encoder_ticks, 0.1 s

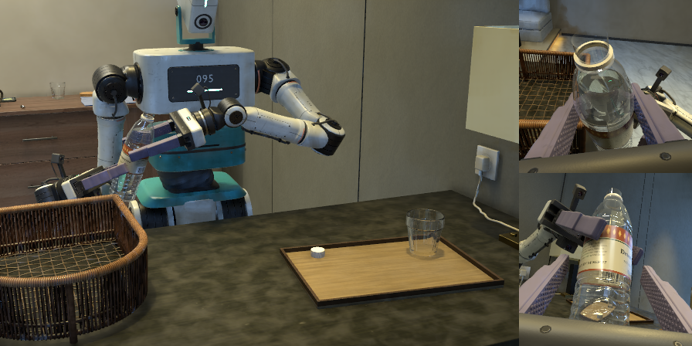R joints -16 1 40 115 -56 85 -79, 355 -243 184, 53 74 40, 81 -59 1, 96. L joints 63 11 -69 105 -101 36 1, 363 -246 223, -4 -96 -28, -97 -3 23, 63. Torso joints 331. Camera 1841 -484 565, -90 34 -26, 36 93 0
1867,2054,2500,3354,1413,3021,1150,96,2762,2178,1258,3241,904,2462,2063,63,331

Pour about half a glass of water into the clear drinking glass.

1861,2059,2510,3344,1424,3032,1145,96,2762,2180,1260,3242,907,2461,2061,54,331
